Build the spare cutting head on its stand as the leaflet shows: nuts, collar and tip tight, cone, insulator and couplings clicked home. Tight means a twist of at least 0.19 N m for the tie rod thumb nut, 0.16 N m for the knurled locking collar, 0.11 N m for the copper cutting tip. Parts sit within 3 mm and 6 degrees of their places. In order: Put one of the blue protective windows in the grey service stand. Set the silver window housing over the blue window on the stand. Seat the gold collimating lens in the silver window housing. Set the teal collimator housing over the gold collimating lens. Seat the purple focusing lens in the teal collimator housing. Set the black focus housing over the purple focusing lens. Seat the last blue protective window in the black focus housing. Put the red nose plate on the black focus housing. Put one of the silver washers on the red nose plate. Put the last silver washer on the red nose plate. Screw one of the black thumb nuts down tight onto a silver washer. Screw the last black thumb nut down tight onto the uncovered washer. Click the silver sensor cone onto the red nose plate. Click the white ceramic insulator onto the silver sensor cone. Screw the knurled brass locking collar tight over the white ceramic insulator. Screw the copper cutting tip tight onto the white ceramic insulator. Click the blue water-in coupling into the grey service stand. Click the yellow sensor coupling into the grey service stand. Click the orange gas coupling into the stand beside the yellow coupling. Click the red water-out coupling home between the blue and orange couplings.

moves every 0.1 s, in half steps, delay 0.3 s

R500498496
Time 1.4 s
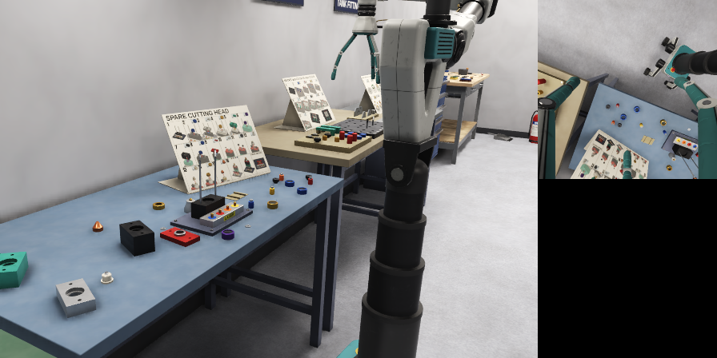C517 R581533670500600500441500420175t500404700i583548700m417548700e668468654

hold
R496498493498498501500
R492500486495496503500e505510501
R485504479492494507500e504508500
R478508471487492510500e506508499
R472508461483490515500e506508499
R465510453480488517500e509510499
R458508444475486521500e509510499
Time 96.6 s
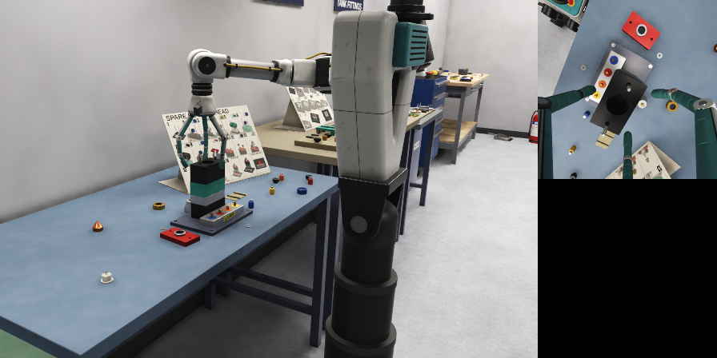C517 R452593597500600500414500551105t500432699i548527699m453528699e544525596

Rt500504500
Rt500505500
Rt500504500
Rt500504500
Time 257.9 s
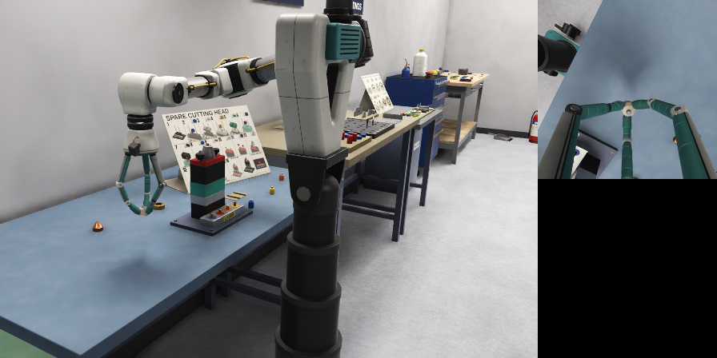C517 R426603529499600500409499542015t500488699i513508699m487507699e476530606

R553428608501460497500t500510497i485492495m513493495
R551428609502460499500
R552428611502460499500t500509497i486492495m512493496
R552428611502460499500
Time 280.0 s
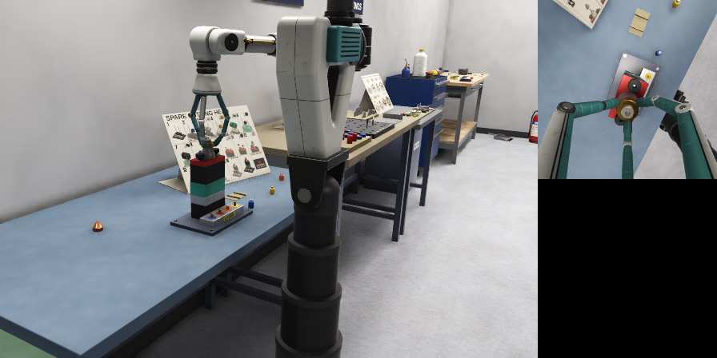C517 R456577594500600500572500431031t500479698i519511699m481512699e534507642

R500496496500638500500
R501496497500638500500
R501496497500638500500
R501496497500640500500e507498501
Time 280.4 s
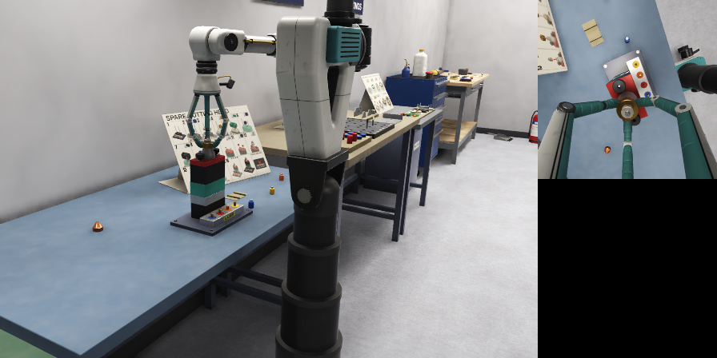C517 R456577594500600500504500400031t500479699i519511699m481512699e534507642

R500496496501640502500
R500496496501640502500t500521493i471485488m526482488
R500496496500638500500
R501496497500638500500e507498501
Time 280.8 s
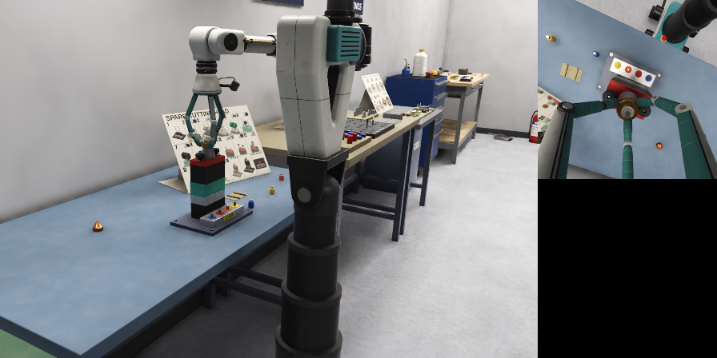C517 R456577594500600500433500426031t500479699i519511699m482512699e534507642

R501496497500638500500
R501496497500638500500
R501496497500638500500
R501496497500638500500
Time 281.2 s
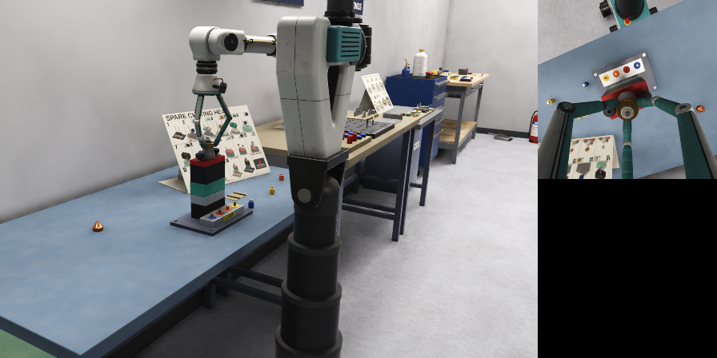C517 R456577594500600500400500494031t500479699i519511699m481511699e534507642

R501496497501640502500e506500499
R501496497501640502500
R501496497500640500500
R501496497500638500500e504496500
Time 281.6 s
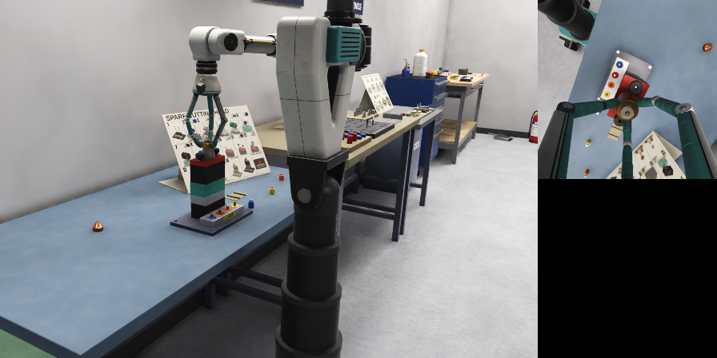C517 R456577594500600500424500565031t500479699i519511699m481511699e534508642

R501496497500638500500
R501496497500638500500
R501496497500616500500t500511497i486492495m514492495
R501496497500576500500t500499500i500500501m501500500
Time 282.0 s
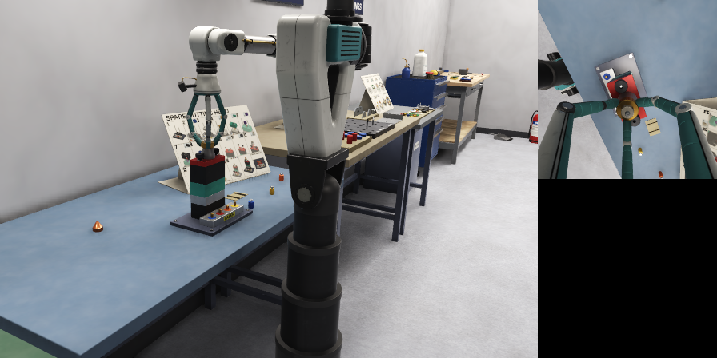C517 R456577594500600500491500600031t500479699i519511699m481511699e534508642

R501496497500514500500i501501500m499500500
R501496497500450500500t500499500i501501500m499500500
R501498497500402500500t500499500i501501500m498500500e507496501
R501498497500376500500t500498500i502501500m498501500
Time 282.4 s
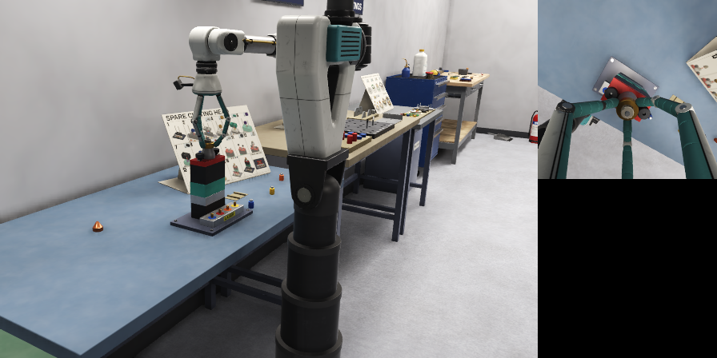C517 R456577594500600500547500588033t500477699i520511700m480512699e534508642

R501498497500366500500t500494500i505502500m496504500
R500498496500362500500m496503500
R500498496500362500500e504498500
R500498496500362500500t500500501m499500500
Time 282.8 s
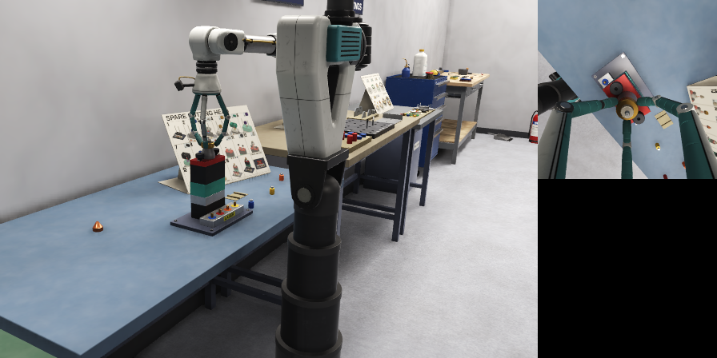C517 R456577594500600500499500600038t500475699i522513700m477512700e534507642

R501498497500362500500
R501498497500362500500
R501498497500362500500e507498501
R501498497500362500500
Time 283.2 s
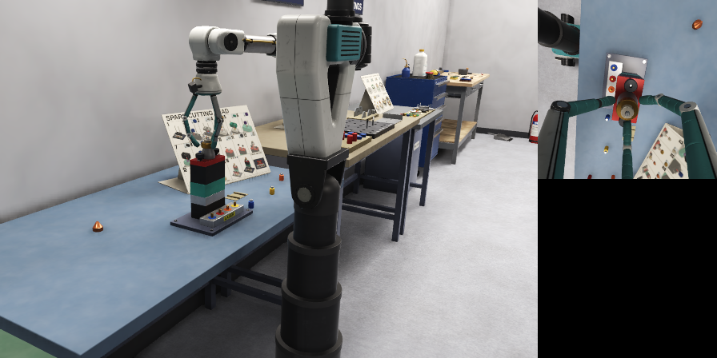C517 R456577594500600500430500571047t500470699i526515700m474515700e534507642

R501496497502362499500
R500496496502362499500
R500496496500362500500
R500498496500362500500e507498501
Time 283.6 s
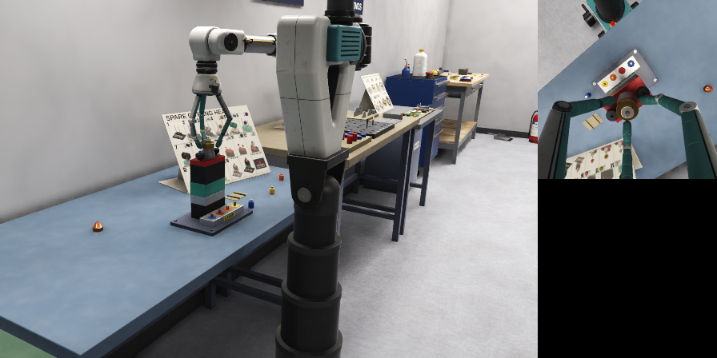C517 R456577594500600500400500502046t500471700i526515700m474515700e534507642

R501498497500362500500
R501498497500362500500
R501498497500362500500
R501498497500362500500e510498502
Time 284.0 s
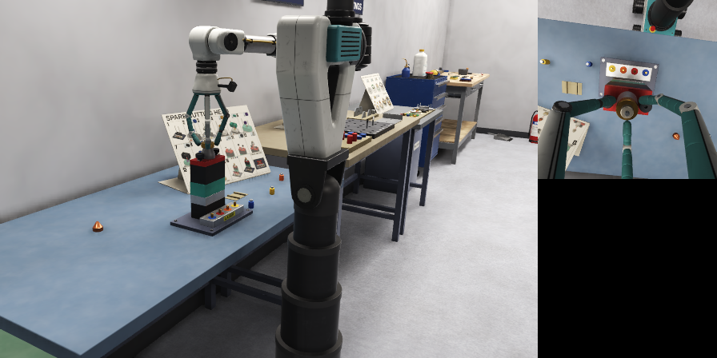C517 R456577594500600500427500432046t500471700i526515700m474515700e534507642

R501498497500362500500
R501498497502362499500
R500498496502362499500
R500498496500362500500e510498502
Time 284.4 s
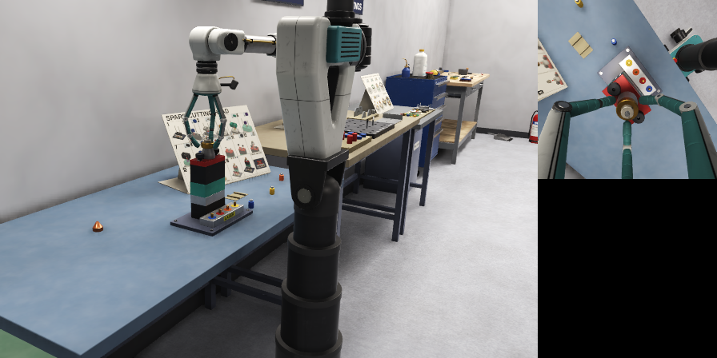C517 R456577594500600500495500400046t500471700i526515700m474515700e534507642

R500498496500362500500t500506500i495497500m505498500
R501498497500362500500
R501498497500384500500t500506500i495497500m505498500
R501498497500424500500t500506500i495497500m504497500
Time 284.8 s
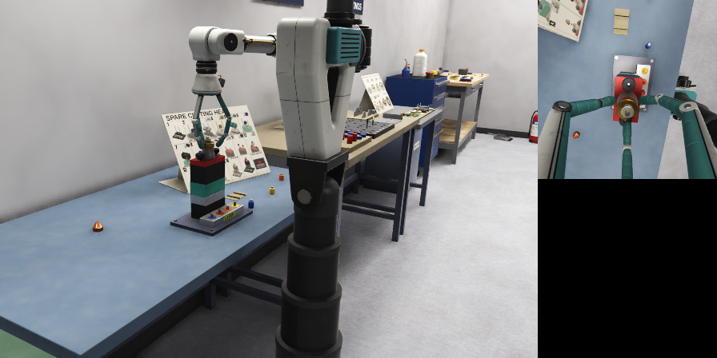C517 R456577594500600500566500425046t500471700i526515700m474515700e534507642

Rt500501500i495497500m504497500
Rt500503499i498498499m502499499
Rt500511497i489492496m513494496
Rt500520493i479487491m522489491
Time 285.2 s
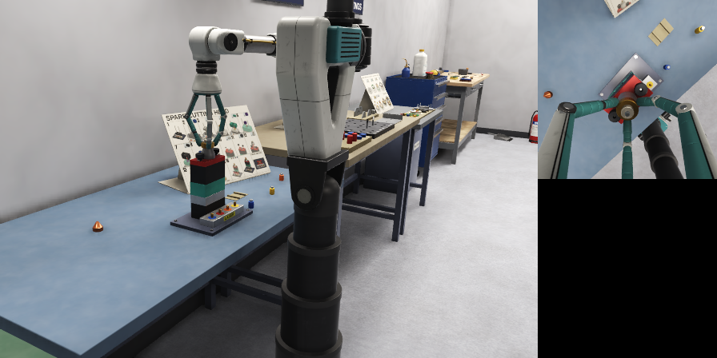C517 R456577594500600500597500474034t500477700i520512700m479512700e534507642

Rt500525491i472483488m529485488
hold
R501496497500508500500t500523492m527484489
R503496497500544500500
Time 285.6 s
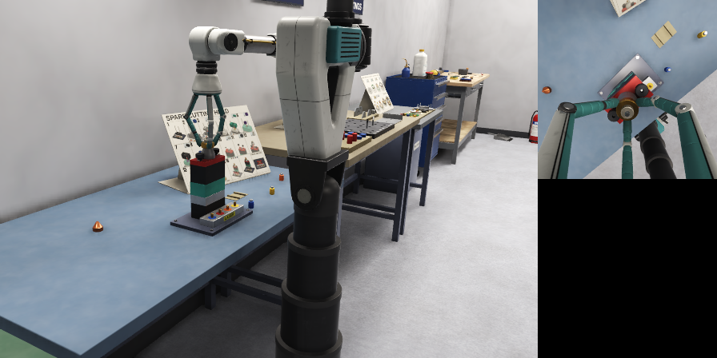C517 R456577594500600500597500477031t500478699i519511699m481511699e534507642

R503496497501584502500e509496501
R503496497501616502500
R501496497500630500500
R501496497500636500500
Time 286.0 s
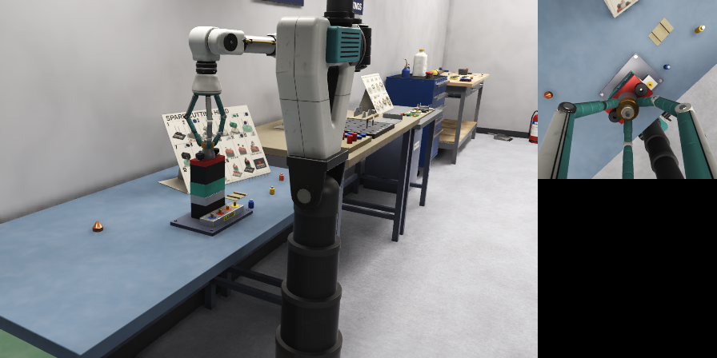C517 R456578594500600500594500466031t500479699i519511699m481512699e534507642

R500496496500638500500e502498499
R500496496500638500500
R500496496500638500500t500522493i471485488m526482489
R500496496500638500500
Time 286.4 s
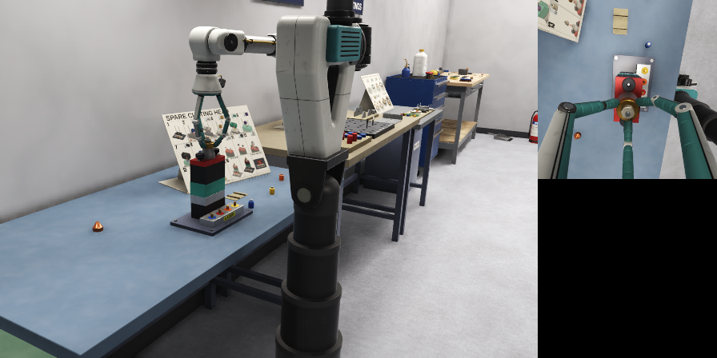C517 R456578594500600500549500413031t500479699i520511699m482512699e534507642

R500496496500638500500e504498500
R500496496501638502500
R500496496501638502500
R500496496500638500500
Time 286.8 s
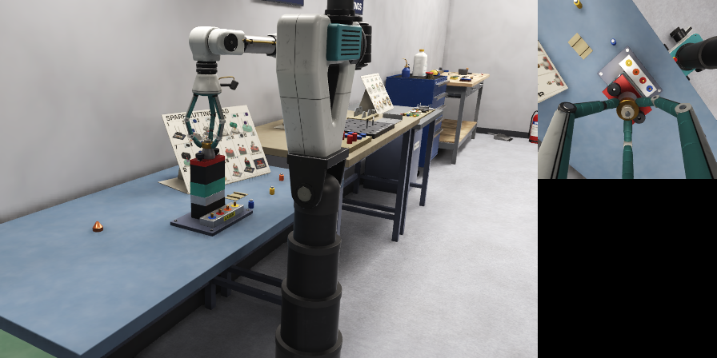C517 R456578594500600500474500403031t500479699i519511699m481512699e534507642

R500496496500638500500e504498500
R500496496500638500500
R500496496500638500500
R499496498500638500500
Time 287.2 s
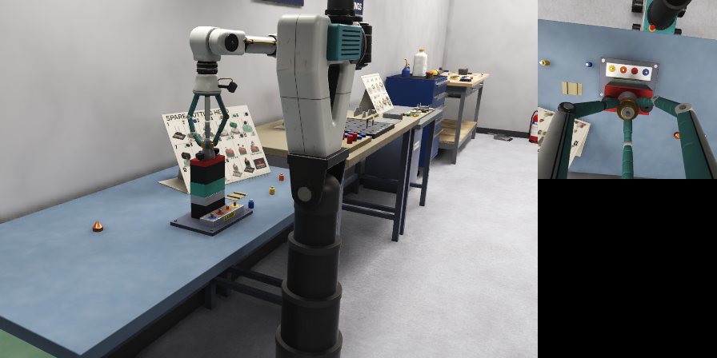C517 R456578594500600500414500448031t500479699i519511699m481512699e534507642

R499496498500638500500e504500500
R499496498501640502500
R499496498501640502500
R499496498501638502500
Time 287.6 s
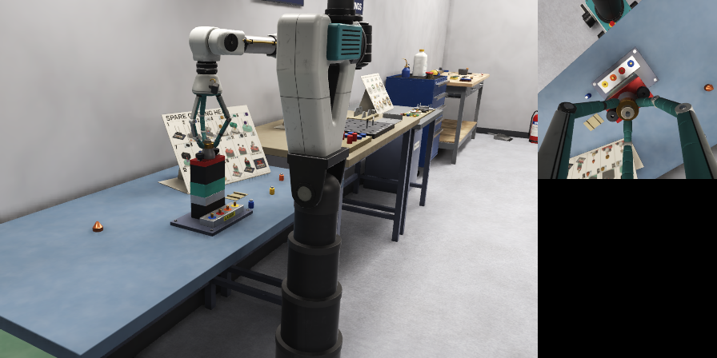C517 R457578594500600500403500522031t500479699i519511699m481512699e534508642

R499496498500638500500e507498501
R499496498500638500500
R501496497500638500500
R501496497500638500500
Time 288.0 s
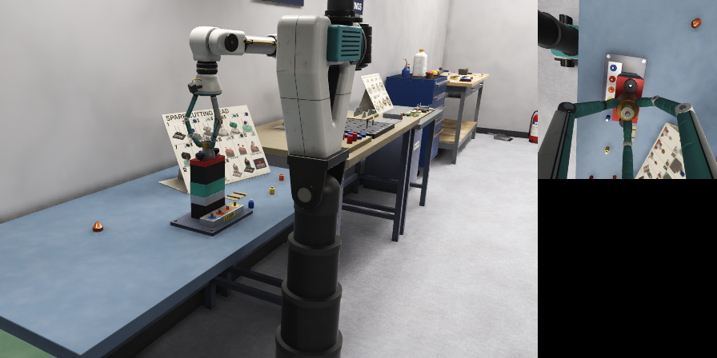C517 R456578594500600500446500584031t500479699i519511699m481512699e534508642

R501496497501632502500t500517495i478489492m520486492e506498499
R501496497500596500500t500506499i492496498m507495498
R501496497500548500500t500499500i501500500m499500500
R501496497500480500500t500499500i501500500m499501500
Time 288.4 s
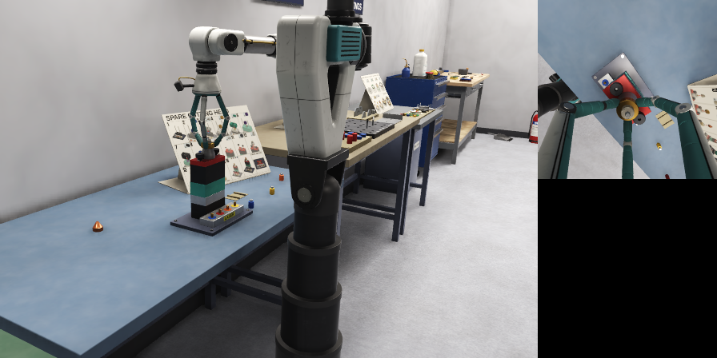C517 R456578594500600500519500598031t500479699i519511699m481512699e534508642

R501498497500424500500t500498500i501501500m499501500
R501498497500386500500t500498500i501501500m499501500
R501498497500370500500t500495500i505502500m496503500e507498501
R501498497500364500500
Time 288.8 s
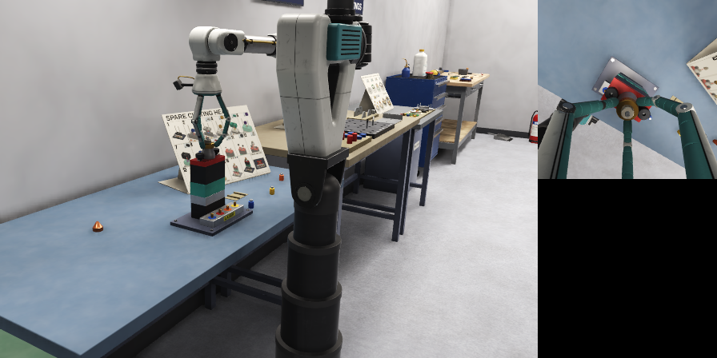C517 R456577594500600500539500592036t500476700i521512700m479513699e534507642

R501498497502362499500m497501500
R501498497502362499500
R500496496500362500500
R500498496500362500500e507496501
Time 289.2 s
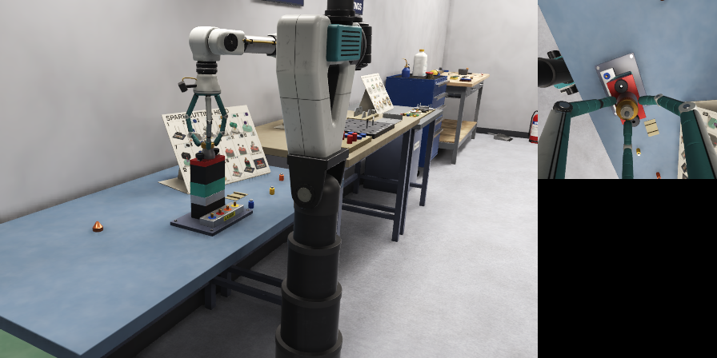C517 R456578594500600500470500595045t500471700i525514700m475515700e534507642

R501498497500362500500
R501498497500362500500
R501498497500362500500
R501498497502362499500
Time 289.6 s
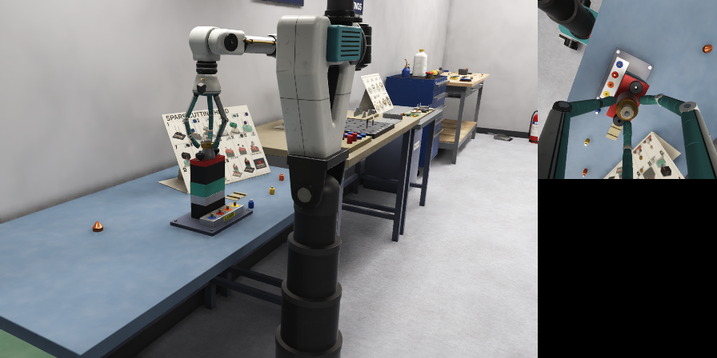C517 R456578594500600500412500548046t500471700i526514700m475515700e534508642

R501498497502362499500e502496499
R500496496502362499500
R500496496500362500500
R500498496500362500500
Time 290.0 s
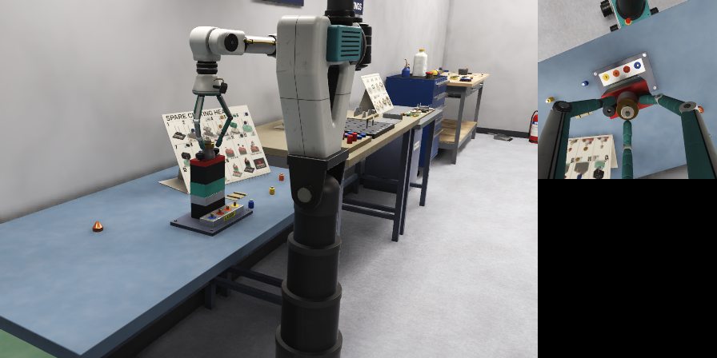C517 R456578594500600500404500473046t500471700i526514700m475515700e534508642

R501498497500362500500
R501498497502362499500e504498500
R501498497502362499500
R501498497502362499500
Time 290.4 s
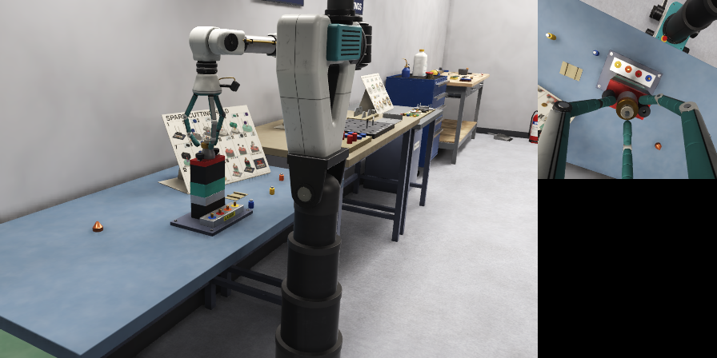C517 R456577594500600500450500414046t500471700i526514700m475515700e534507642

R501498497500362500500
R501498497500362500500
R501498497500362500500t500503500i497499500m502498500e507496501
R500498496500362500500t500506500i495497500m504497500
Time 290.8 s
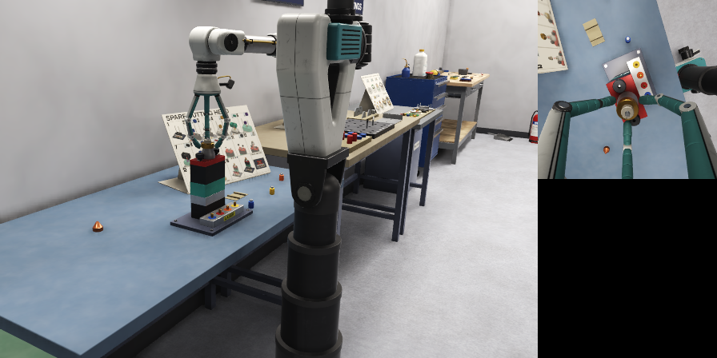C517 R456578594500600500524500403046t500471700i526514700m475515700e534507642

R500496496500368500500m504497500
R501496497500404500500t500506500i495497500m505498500
Rt500501500i495497500m505498500
R501498497502478499500t500502499i498499499m502500499
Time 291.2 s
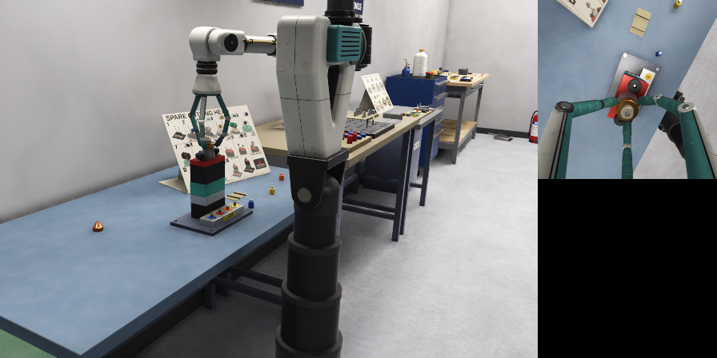C517 R456578594500600500585500447038t500475700i522513700m477513700e534507642

Rt500510497i489493496m512494496
Rt500519494i479487492m522488492
Rt500524492i472483488m529484489
hold
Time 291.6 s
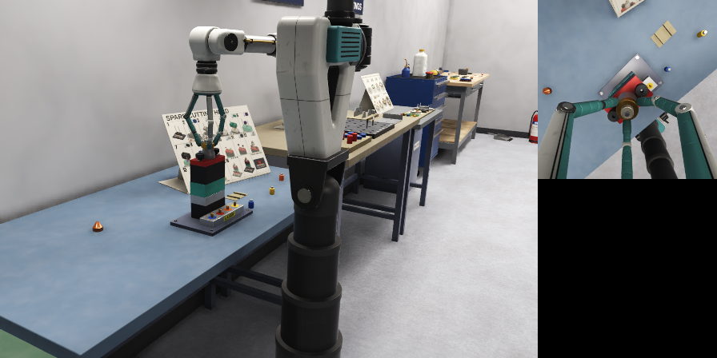C517 R456577594500600500597500477035t500476700i521512700m478512700e534507642

hold
R502496495500540500500i472485489m529485489
R502496495501582502500t500521493
R502496495501614502500e510498502
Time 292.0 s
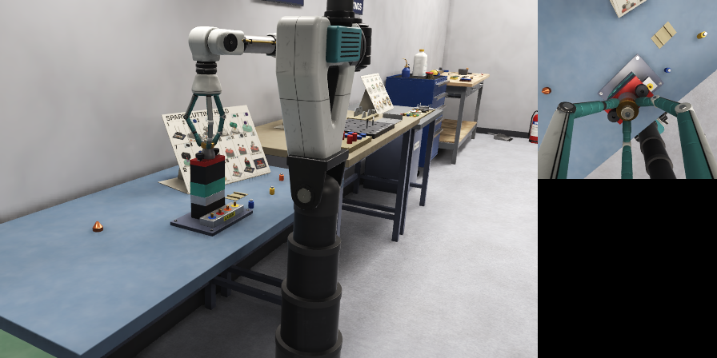C517 R456578594500600500597500477031t500479699i519510699m480511699e534507642

R503496497501626502500i470487489m527483489
R501496497500630500500
R501496497498632501500
R501498497500634500500e510498502
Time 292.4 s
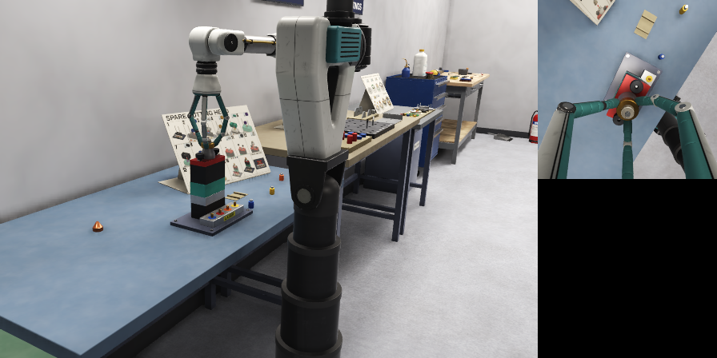C517 R456578594500600500579500439031t500479699i521509699m481512699e534507642

R500496496500634500500
R500496496500632500500
R500498496500632500500
R500496496501632502500
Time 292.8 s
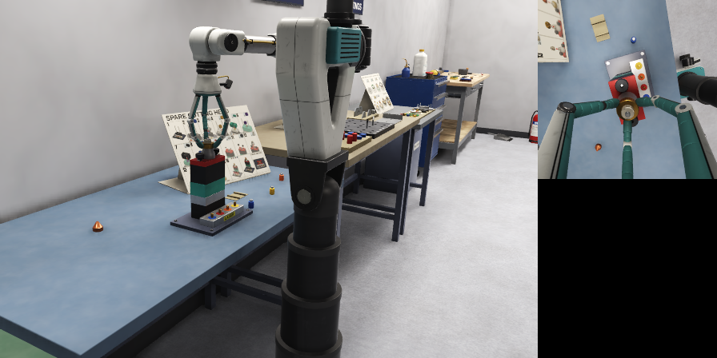C517 R456578594500600500517500402031t500479699i519511699m481512699e534507642

R500496496501634502500e506502499
R500496496500634500500
R500496496500634500500i471486488m526483489
R500498496500632500500e504498500
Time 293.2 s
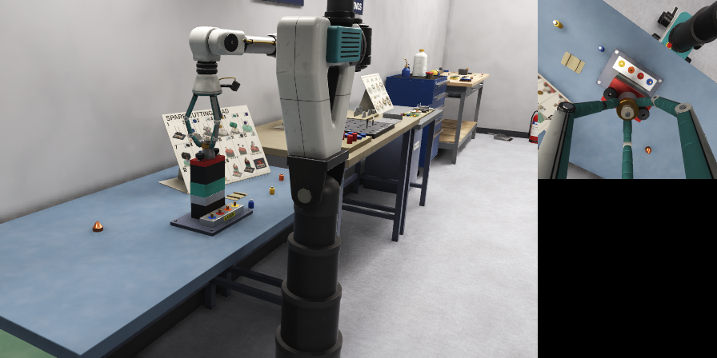C517 R456578594500600500447500415031t500479699i520511699m481511699e534507642

R499496498500628500500
R499496498500606500500
R499496498500580500500
R499496498501560502500
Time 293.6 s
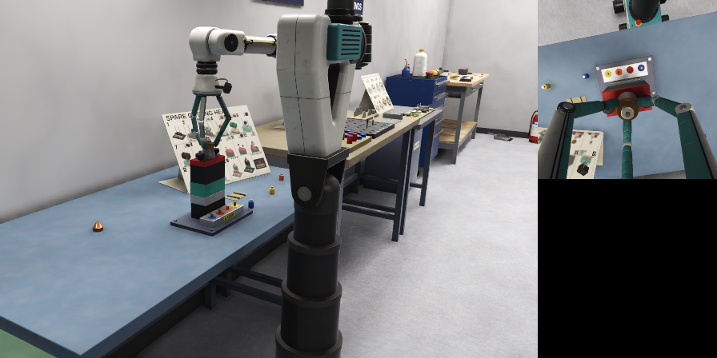C517 R457578594500600500404500473031t500479699i519511699m480511699e534508642

R499496498501550502500
R501496497501548502500
R499496498500546500500
R499496498500546500500
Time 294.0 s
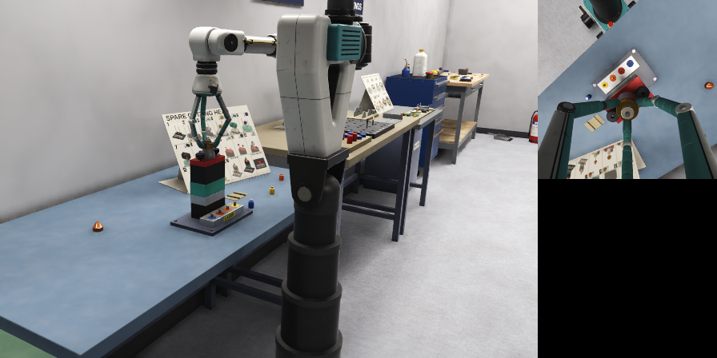C517 R456578594500600500402500519031t500478699i519511699m481511699e534508642

R499496498500546500500e504496500
R501496497500546500500
R501496497500546500500
R499496498500544500500
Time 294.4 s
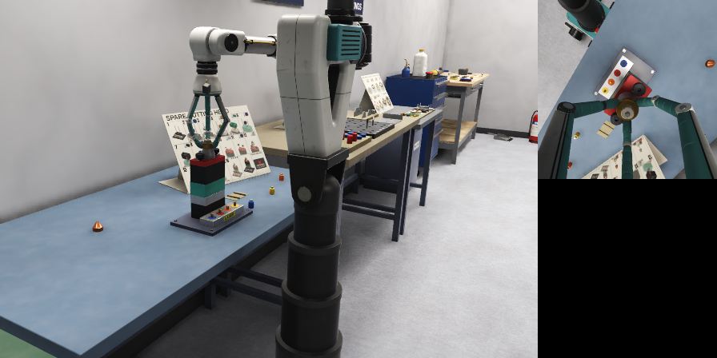C517 R456578594500600500410500544031t500478699i519511699m480511699e534508642

R499496498500544500500
R501496497500546500500m526482488
R501496497500546500500
R501496497500546500500
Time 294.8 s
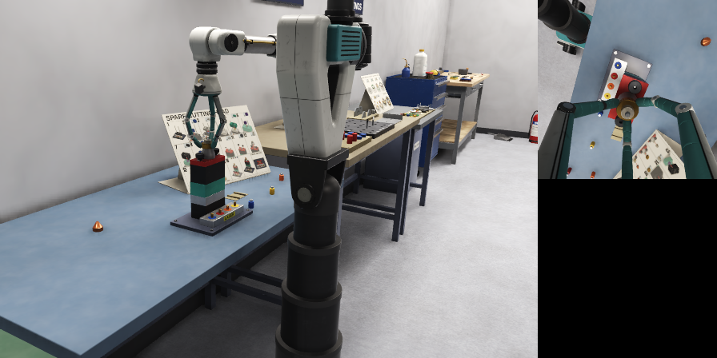C517 R456578594500600500424500565031t500478699i519511699m480511699e534508642

R501496497500546500500
R501496497500546500500e507494501
R501496497502546499500
R501496497502546499500
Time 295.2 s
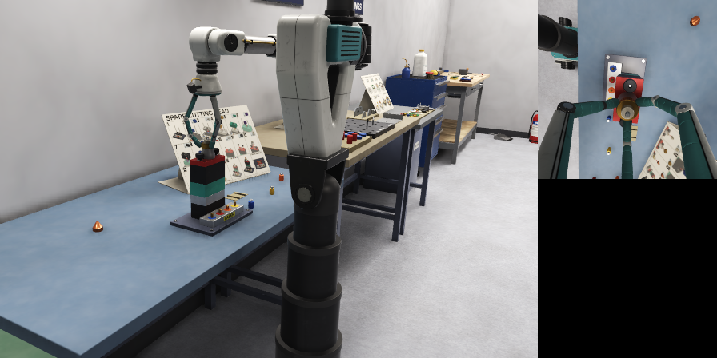C517 R456578594500600500443500582031t500479699i519511699m481511699e534508642

R499496498500544500500i469489488m524481489
R499496498501536502500
R499496498501528502500i468490488m523479489
R501498497500498500500
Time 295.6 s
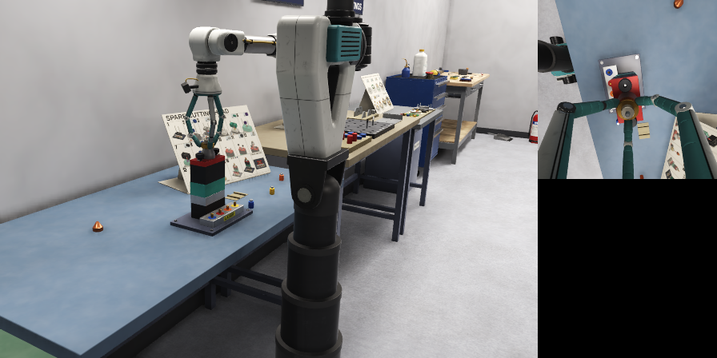C517 R457578594500600500465500594031t500479699i521509699m482512699e534507642

Ri468492488m522478489
hold
hold
hold
